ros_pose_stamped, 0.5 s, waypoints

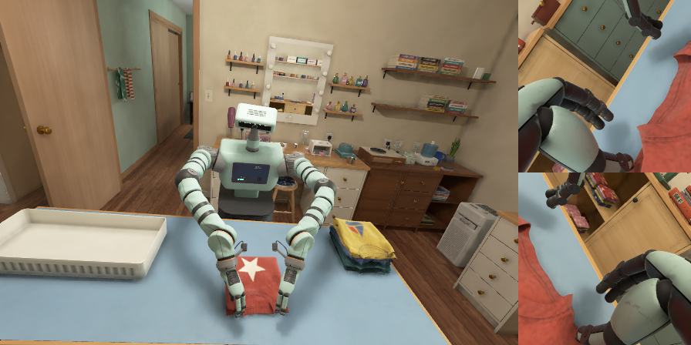R 740 -63 850, 7 3 -100, 93 37 7, 38, tips 12 14 104, 18 65 105, 3 65 105. L 737 80 854, 7 -2 -100, -93 37 -7, 39, tips 12 -14 104, 18 -65 105, 3 -65 105. Base. Camera 1221 -111 1514, -90 13 -41, 9 99 11
right_pose: {position: {x: 0.7402, y: -0.0630, z: 0.8504}, orientation: {x: 0.560, y: 0.828, z: 0.030, w: 0.019}}
right_gripper: {position: 0.0383}
right_thumb: {thumb_x: 0.0122, thumb_y: 0.0140, thumb_z: 0.1044}
right_index: {index_x: 0.0177, index_y: 0.0650, index_z: 0.1052}
right_middle: {middle_x: 0.0030, middle_y: 0.0647, middle_z: 0.1049}
left_pose: {position: {x: 0.7375, y: 0.0803, z: 0.8535}, orientation: {x: -0.560, y: 0.827, z: -0.029, w: 0.020}}
left_gripper: {position: 0.0388}
left_thumb: {thumb_x: 0.0121, thumb_y: -0.0135, thumb_z: 0.1044}
left_index: {index_x: 0.0179, index_y: -0.0646, index_z: 0.1054}
left_middle: {middle_x: 0.0035, middle_y: -0.0652, middle_z: 0.1051}
base: {forward: 0.0000, left: 0.0000, turn_left: 0.000}

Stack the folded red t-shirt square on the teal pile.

right_pose: {position: {x: 0.7499, y: -0.0633, z: 0.8726}, orientation: {x: 0.558, y: 0.825, z: 0.071, w: 0.047}}
right_gripper: {position: 0.0380}
right_thumb: {thumb_x: 0.0123, thumb_y: 0.0138, thumb_z: 0.1044}
left_pose: {position: {x: 0.7484, y: 0.0823, z: 0.8762}, orientation: {x: -0.558, y: 0.826, z: -0.073, w: 0.047}}
left_gripper: {position: 0.0390}
left_thumb: {thumb_x: 0.0122, thumb_y: -0.0133, thumb_z: 0.1044}
base: {forward: 0.0003, left: 0.0000, turn_left: 0.000}
